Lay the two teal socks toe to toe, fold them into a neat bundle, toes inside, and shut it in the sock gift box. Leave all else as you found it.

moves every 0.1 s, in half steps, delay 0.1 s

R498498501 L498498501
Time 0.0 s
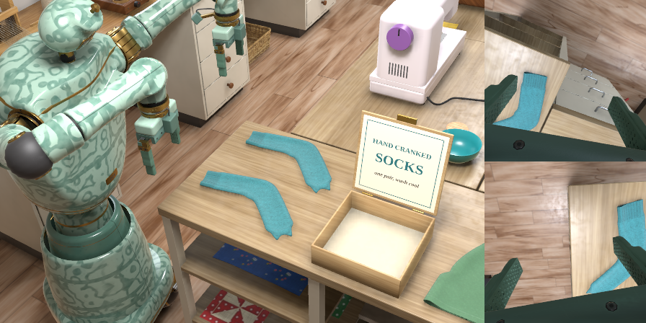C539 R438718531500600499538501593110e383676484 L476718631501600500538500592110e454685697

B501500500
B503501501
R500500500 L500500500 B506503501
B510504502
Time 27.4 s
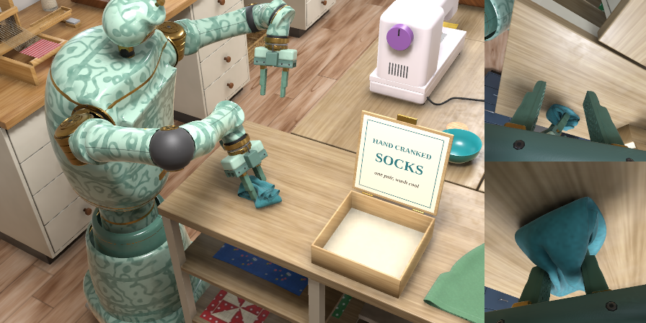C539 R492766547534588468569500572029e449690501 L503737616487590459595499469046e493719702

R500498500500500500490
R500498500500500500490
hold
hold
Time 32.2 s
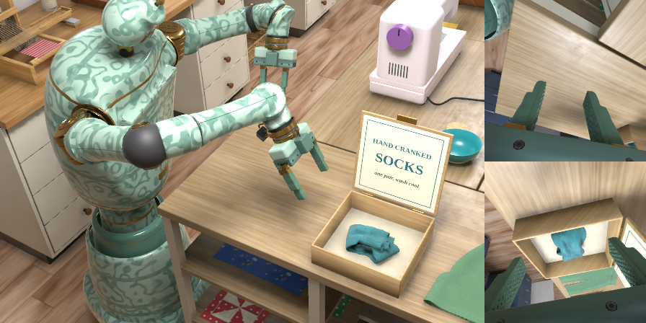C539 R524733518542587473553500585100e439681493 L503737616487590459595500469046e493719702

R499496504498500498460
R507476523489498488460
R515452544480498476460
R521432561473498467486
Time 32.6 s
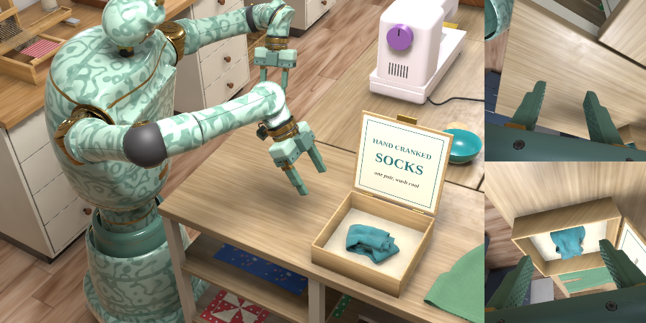C539 R525730521548582469552502585055e440678496 L503737616487590459595500469046e493719702

R525422570467498462500
R532422575465498460500
R542428573466498466500
R561444567474498483500
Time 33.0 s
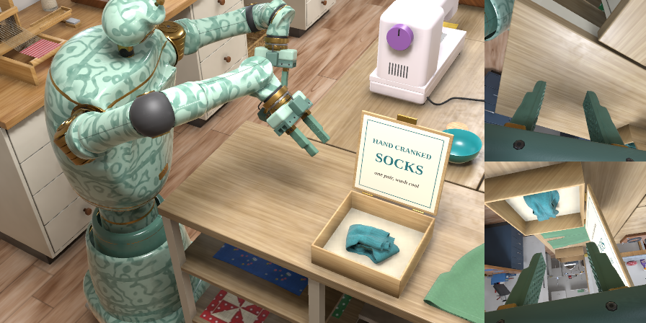C539 R532714536568557453552508585050e445668513 L503737616487590459595499469046e493719702

R578464551482498500500
R589482516489500504500
R586494484
R571500469
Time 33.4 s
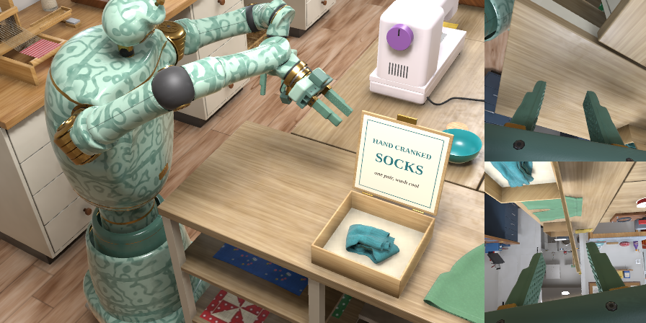C539 R549707544569549446552518583050e454673529 L503737616487590459595499469046e493719702

R549502469
R524500480
R507500492
hold
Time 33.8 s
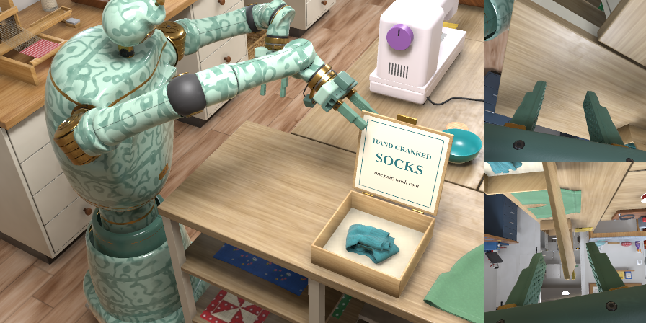C539 R558707539569549447552517584050e457677531 L503737616487590459595499469046e493719702

R500500498
hold
R497498497502500500478
R493496485508500498500
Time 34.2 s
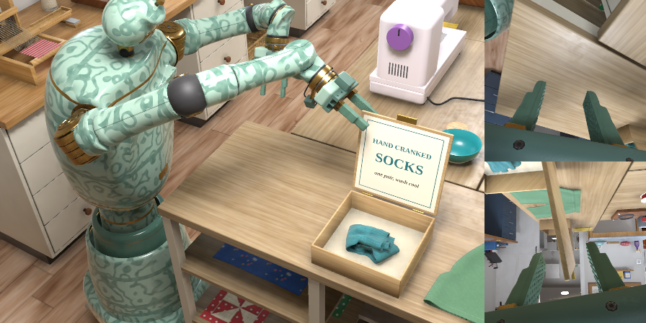C539 R558708539569549447552517584050e457678531 L503737616487590459595500469046e493719702

R489494470516500497500
R484494454525500493500e483502430
R480494445529500492500
R479496439533500491500
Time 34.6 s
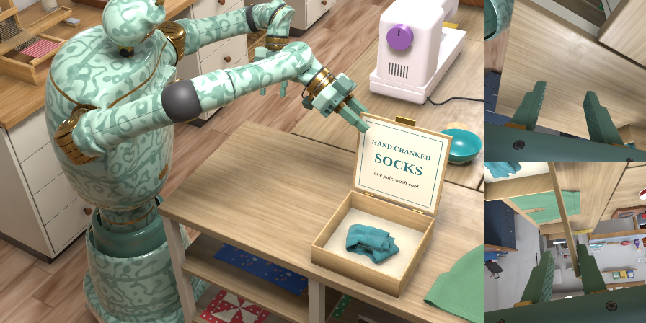C539 R556707532571554454553503585028e453677517 L503737616487590459595500469046e493719702

R480496437534500489500
R480502433532500487500
R481510430529500484500
R483516428531500481500
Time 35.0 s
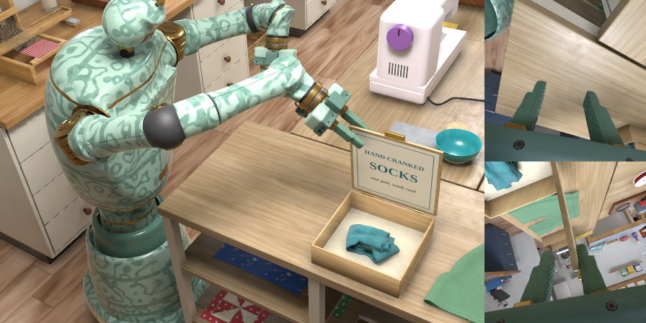C539 R552707517576556467552478583028e444682499 L503737616487590459595499469046e493719702

R483520428531500481500
R483524432529500482500
R486530433529500482500
R488538435529500482500
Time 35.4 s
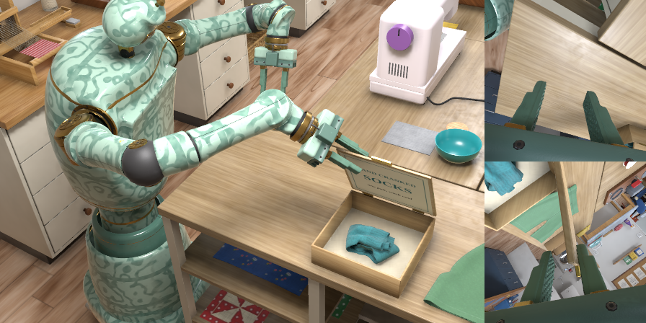C539 R548712502584551480547454575028e434693484 L503737616487590459595499469046e493719702

R489544437531500481500
R488548441529500482500
R486554444527500482500
R485560450527500482500
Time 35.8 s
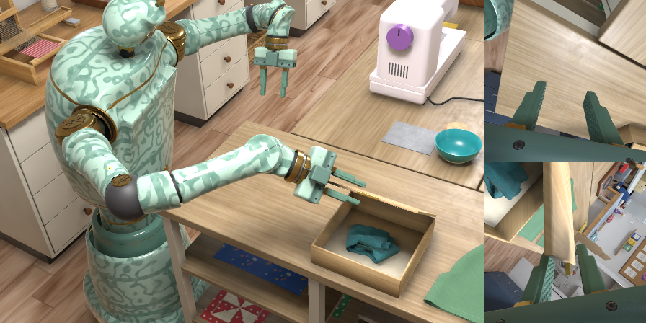C539 R546722489590543490539432562028e425706475 L503737616487590459595499469046e493719702

R486566452527500482500
R488564455523500485500
R494560462521500485500
R498554470519500486500
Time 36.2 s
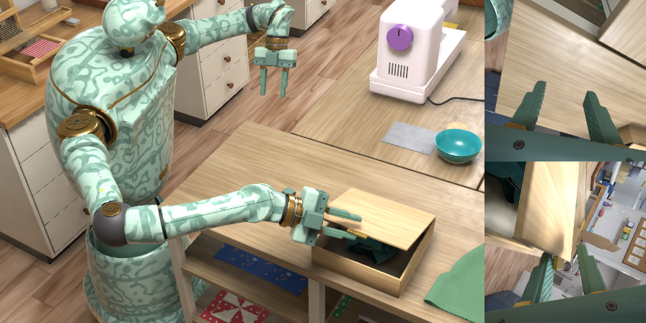C539 R544736479594533497530417548028e418718472 L503737616487590459595499469046e493719702

R499546476518500488500
R500532482512500491500
R499526486509500494500
R498518492505500497500
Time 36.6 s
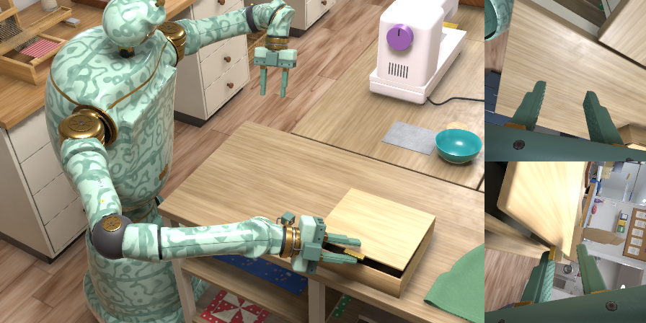C539 R544745474597526501523410537028e417724473 L503737616487590459595499469046e493719702

R497514497
R498510498
R500508500
R500506502
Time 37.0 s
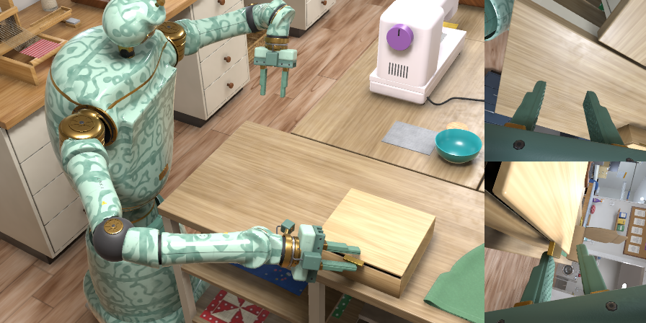C539 R544748473597525501523409536028e417725473 L503737616487590459595499469046e493719702

R498504502
R498504500
R498506500
R500506500
